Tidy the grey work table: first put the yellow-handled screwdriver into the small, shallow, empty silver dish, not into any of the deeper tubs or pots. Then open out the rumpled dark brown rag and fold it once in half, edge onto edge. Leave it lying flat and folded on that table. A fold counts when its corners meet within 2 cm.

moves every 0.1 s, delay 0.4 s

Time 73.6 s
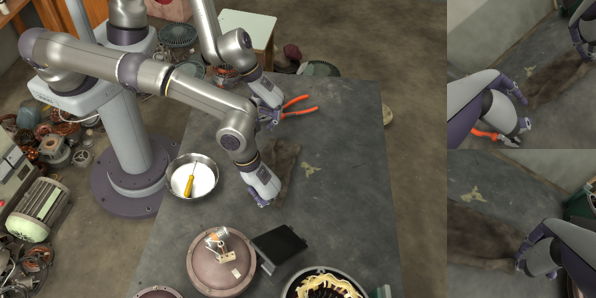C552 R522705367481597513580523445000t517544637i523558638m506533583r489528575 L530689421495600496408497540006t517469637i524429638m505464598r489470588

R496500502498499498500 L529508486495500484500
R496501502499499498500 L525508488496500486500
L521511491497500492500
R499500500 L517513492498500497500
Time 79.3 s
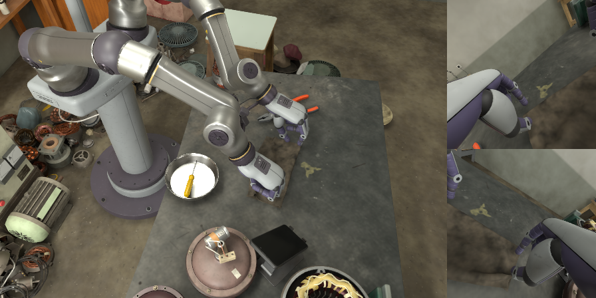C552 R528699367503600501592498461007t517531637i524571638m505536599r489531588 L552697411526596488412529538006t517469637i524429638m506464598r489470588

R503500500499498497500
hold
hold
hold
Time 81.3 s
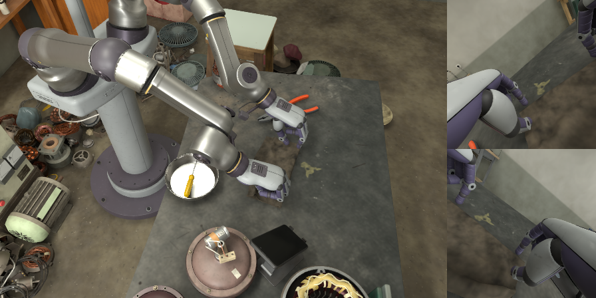C552 R533703367525597494594474477007t517531637i524571638m506536599r489531588 L552701411526596488412529538006t517469637i524429638m505464598r489470588

R505501498 L504502499
R506501498500501499500 L504501498
R506502498 L504502498
R506502498 L505502498
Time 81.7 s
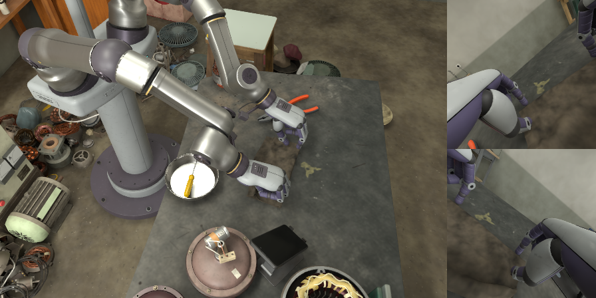C552 R533704367525597494594475477007t517531637i524571638m506536599r489531588 L552701411526596488412529538006t517469637i524429638m505464598r489470588

R506502498 L505501498
R506502498 L504502498
R505502499t500501500 L503502499
hold
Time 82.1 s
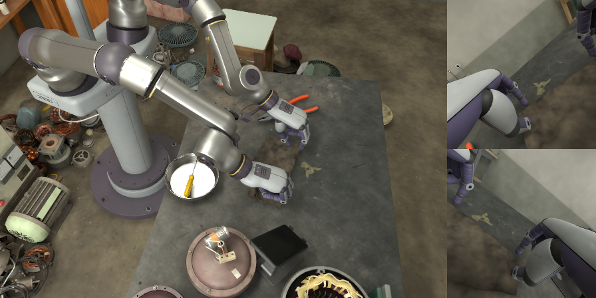C552 R536705366525597494593474476007t517531637i524571638m506536599r489531588 L554702410526596488412529538006t517469637i524429638m505464598r489470588

R501502500 L501502500t500499500
hold
hold
R501501500
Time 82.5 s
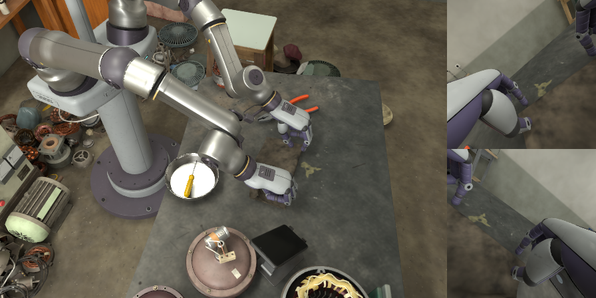C552 R538705365525597494593474476006t517531637i524571638m505536599r489531588 L556702410526596488412529538006t517469637i524429638m505464598r489470588

L502501499
R501501500
R502501500 L503500499
R503501499 L504500499
R504501499 L505501498
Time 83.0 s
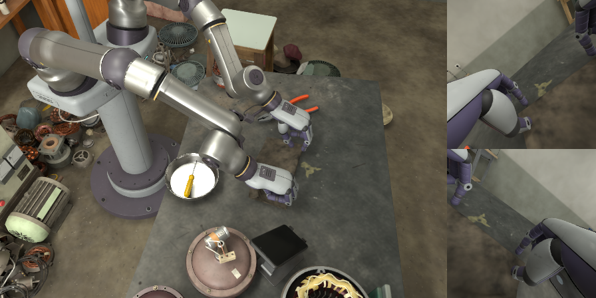C552 R538705365525597494593474476006t517531637i524571638m506536599r489531588 L556702409526596488412529538006t517469637i524429638m505464598r489470588

R504501499 L505501498
R504501499 L505501498
R503501499 L505501498
R503500499 L504500498t500501501
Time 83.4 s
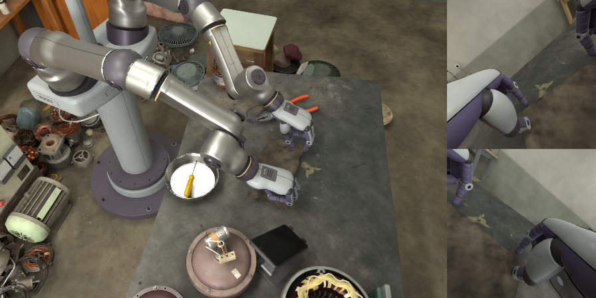C552 R539705364525597494593474476006t517531637i524571638m505536599r489531588 L558702409526596488412529538006t516468637i524429638m505464598r489470588

R503500499 L504500499
L502501499
hold
Rt500499500
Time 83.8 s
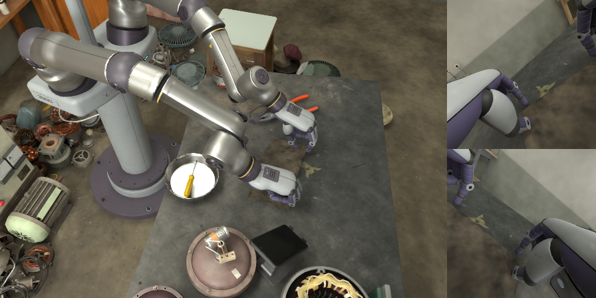C552 R540705364525597494593474476006t517531637i524571638m506536599r489531588 L559702408526596488412528538006t516469637i524429638m505464598r489470588

Lt500499499
R500495500 L500496500
R500485500 L500486500
R498476501 L498476500
R493473502500500501500 L494472502
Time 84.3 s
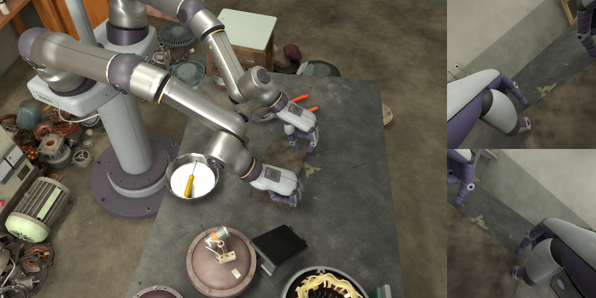C552 R541705364525597494593474476006t517531637i524571638m505536599r489531588 L560702408526596488412529538007t516469637i524429638m506464598r489470588

R486471503500500502500 L487470506501500502500
R476469505501500504500t500501500 L478469512502500505500
R468467507501500506500 L471467515503500506500
R465467508501500506500 L468466516504500506500
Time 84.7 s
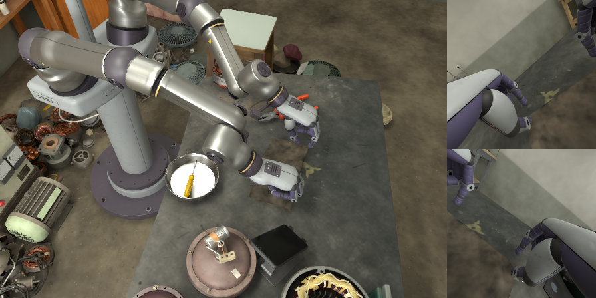C552 R539694364525597494594475476007t516531637i524571638m506536599r489531588 L558691409526596489412528538006t516468637i524429638m505464598r489470588

R467470508502500505500 L470469516503500507500
R471474507502500505500 L473474514503500506500
R479481506501500504500 L480481510502500504500
R490491503 L490491505
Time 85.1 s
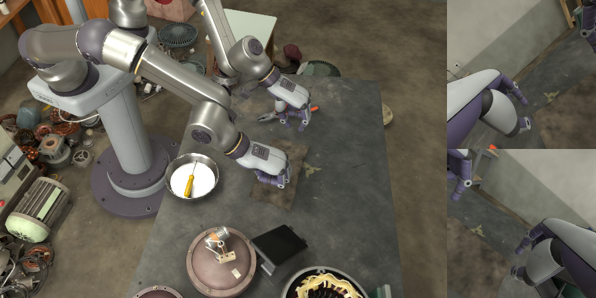C552 R527682367518598495595481475006t517532637i524571638m505536599r489531588 L547679414519598492410521539006t516468637i524429638m506464598r489470588

L498498502501500501500
L500501499501500501500
hold
hold
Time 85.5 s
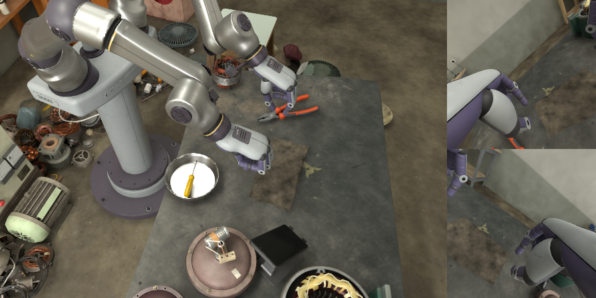C552 R518673369514599496596486475006t517532637i524571638m506536599r489531588 L539671419514599494409515539006t516468637i524429638m506464598r489470588

hold
L500500500
hold
hold
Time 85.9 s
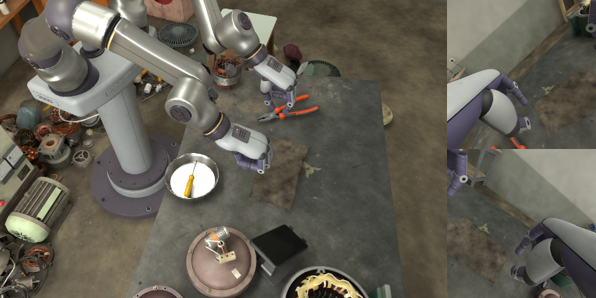C552 R518673369514599496596486475006t517532637i524571638m505536599r489531588 L539671419513599495409514540006t516468637i524429638m506464598r489470588

hold
hold
hold
hold
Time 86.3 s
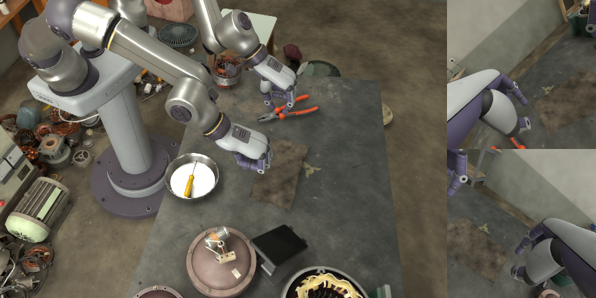C552 R518673369513599496596486475006t517532637i524571638m506536599r489531588 L539671419513599495409514540006t516468637i524429638m505464598r489470588

hold
hold
hold
hold
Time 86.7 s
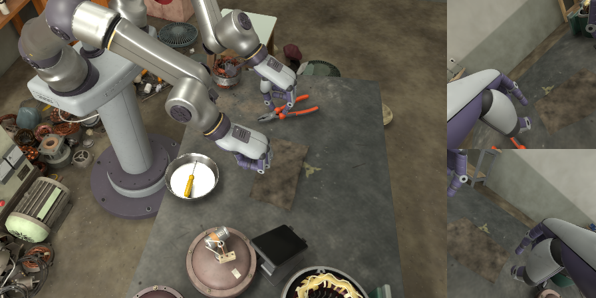C552 R518673369513599496596486475006t517532637i524571638m505536599r489531588 L539671419513599495409514540006t516468637i524429638m506464598r489470588

done
